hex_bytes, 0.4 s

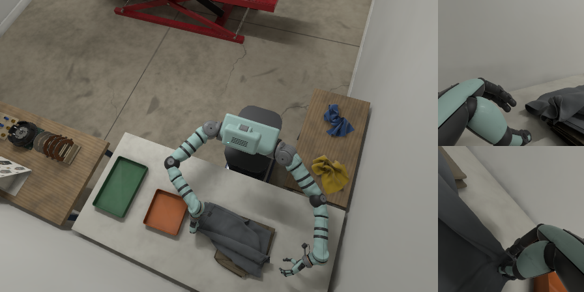R -294 1539 64, -3 100 -8, -38 -9 -92, 0, tips 13 32 105, 18 43 105, 3 41 105. L 196 1502 -122, -75 65 13, 44 35 83, 40, tips 13 -13 104, 18 -66 105, 4 -66 105. Base. Camera 1580, -9 93 36, 99 10 0

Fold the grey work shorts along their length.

800800800800800800FFF80080080080080080080080080088977B86E7D0775A747F1800800800800800800800800800800800800
